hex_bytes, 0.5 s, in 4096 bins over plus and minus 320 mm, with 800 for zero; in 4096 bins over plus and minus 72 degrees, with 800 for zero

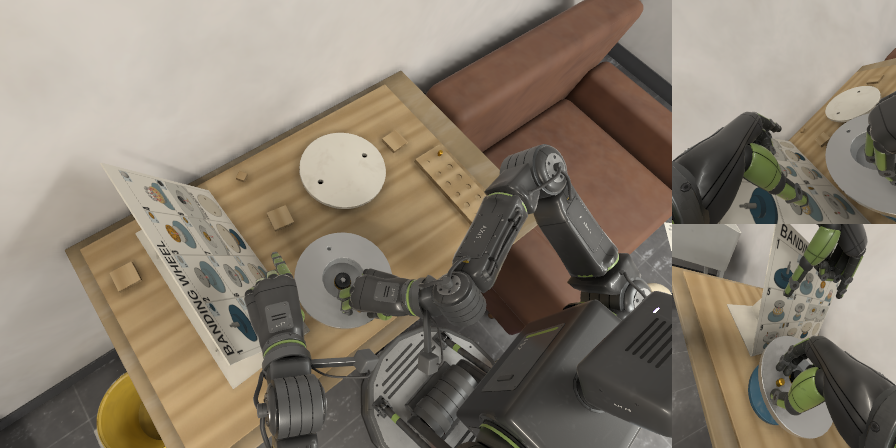R 106 765 161, -11 99 3, -96 -11 27, 27, tips 15 24 124, 24 65 125, 7 66 125, -10 39 64, -22 38 59. L -38 667 172, -10 90 42, 24 43 -87, 71, tips 15 12 123, 15 -104 124, 6 -43 74, -10 -40 67, -21 -39 60. Base. Camera 904, 7 91 41, 100 -8 0

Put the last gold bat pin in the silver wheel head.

7FE81075F800800800C4B800826800800800800800800800802807803800800800800800800800800800438800800800800800800800800800800800800800800800800800800
